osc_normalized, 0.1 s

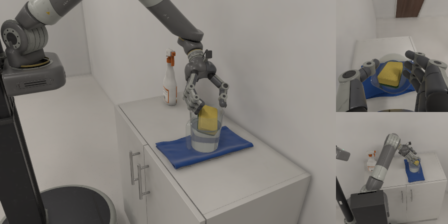R 581 -420 182, -13 -75 -65, -98 17 0, 66, tips 0 -46 176, 30 43 178, 0 43 178, -30 43 178. Camera 81 -1112 573, 39 80 -45, 90 -44 0

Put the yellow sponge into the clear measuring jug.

[0.000, 0.000, 0.000, 0.000, 0.000, 0.000, 0.16, 0.000, 0.000, 0.000, 0.000, 0.000, 0.000, 0.000, 0.000, 0.000, 0.000, 0.000, 0.000]
